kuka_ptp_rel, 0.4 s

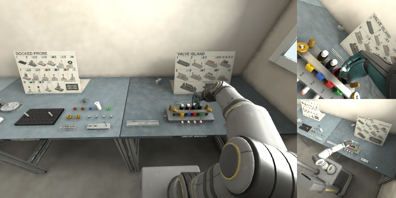R joints 2 -8 -23 117 20 37 -37, 440 -124 96, 0 0 -100, 100 -1 0, 10, tips 13 27 104, 18 51 106, 4 49 105. Torso joints 424. Base. Camera 21 156 550, 72 -2 -69, -3 -100 0

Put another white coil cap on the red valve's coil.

GRIP(17.0)
SET_thumb({thumb_x -0.3, thumb_y -5.8, thumb_z 0.3})
SET_index({index_x 0.2, index_y 4.6, index_z 0.2})
SET_middle({middle_x -0.1, middle_y 6.0, middle_z 0.2})
